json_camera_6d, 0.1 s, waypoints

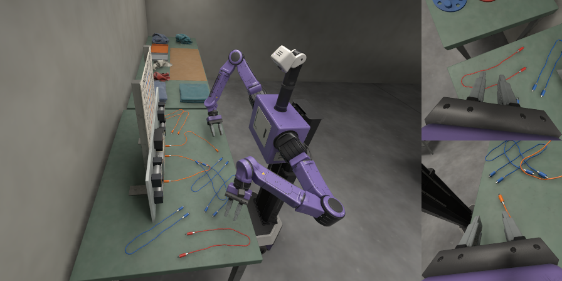R 45 -44 1452, 21 97 -10, -93 17 -33, 46. L 84 304 886, -29 94 15, -90 -33 28, 28. Base. Camera 954, 8 -77 -64
{"right": {"position": [0.045, -0.044, 1.452], "rotation": [0.307, -0.162, -0.938, -0.927, 0.171, -0.333], "gripper": 0.046}, "left": {"position": [0.084, 0.304, 0.886], "rotation": [-0.317, 0.057, -0.947, -0.902, -0.326, 0.282], "gripper": 0.028}, "base": [0.000, 0.000, 0.000]}

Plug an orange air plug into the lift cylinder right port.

{"right": {"position": [0.045, -0.043, 1.450], "rotation": [0.303, -0.160, -0.940, -0.929, 0.170, -0.328], "gripper": 0.046}, "left": {"position": [0.084, 0.305, 0.885], "rotation": [-0.317, 0.059, -0.947, -0.902, -0.328, 0.281], "gripper": 0.028}, "base": [0.000, 0.000, 0.038]}
